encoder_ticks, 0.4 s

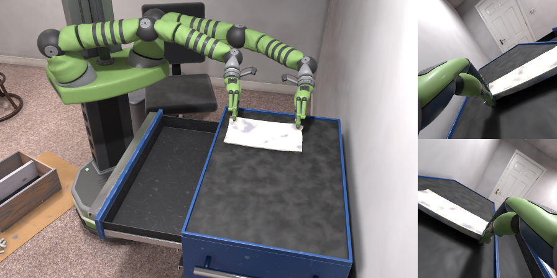R joints -66 97 -59 41 -16 67 101, 710 235 1003, 39 -24 -89, 66 -60 45, 0, tips 16 25 147, 15 42 144, 7 37 69. L joints 44 78 77 41 -31 51 -73, 880 402 1004, 37 -34 -86, -61 60 -51, 2, tips 15 -23 147, 16 -41 143, 7 -38 70. Torso joints 539. Camera 1705 -522 1835, -67 43 -60, 54 84 0
1300,3148,1379,2512,1862,2815,3195,0,16,25,147,15,42,144,7,37,69,2546,2939,2923,2516,1693,2625,1219,2,15,-23,147,16,-41,143,7,-38,70,539

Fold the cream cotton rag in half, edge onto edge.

1314,3117,1434,2506,1910,2814,3170,0,17,63,142,22,9,122,7,37,67,2529,2903,2862,2510,1631,2662,1290,0,17,-60,143,22,-12,123,7,-37,67,539
